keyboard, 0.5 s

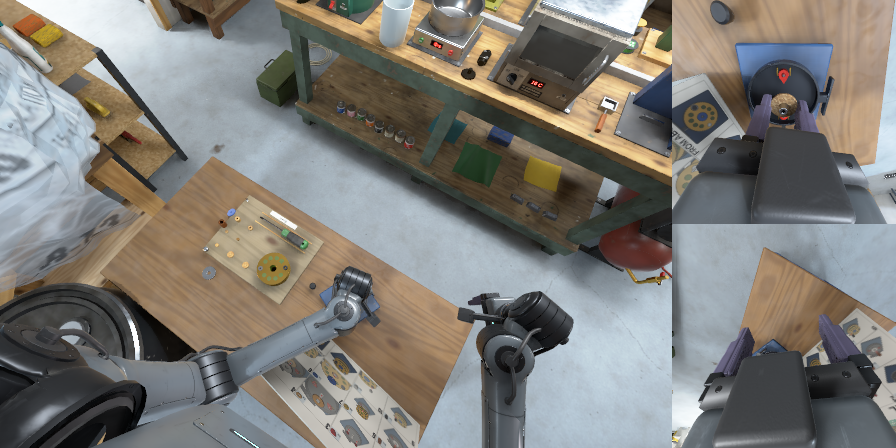R 331 713 39, 0 100 0, 5 0 -100, 94. L 43 891 128, 0 100 0, 92 0 40, 36. Base. Camera 965, 0 93 38, 100 0 0

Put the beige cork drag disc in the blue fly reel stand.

L> f5 x35
